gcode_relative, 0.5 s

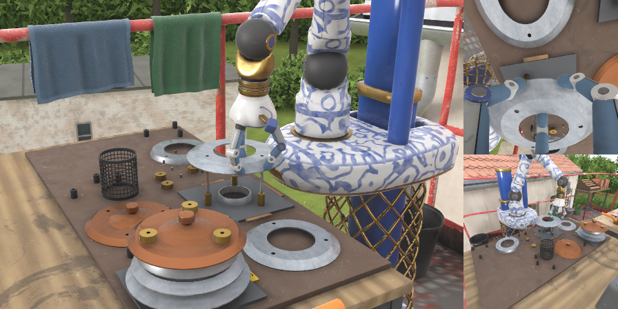R 394 195 934, -2 -7 -100, 77 -64 3, 57, tips 0 -32 146, 32 15 145, -35 23 147. Base. Camera 955 1092 1361, -46 -81 -36, -87 50 0

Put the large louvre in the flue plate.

G91 G1 X0.2 Y0.2 Z-6.0 A0.0 B0.0 C0.0 S42.2
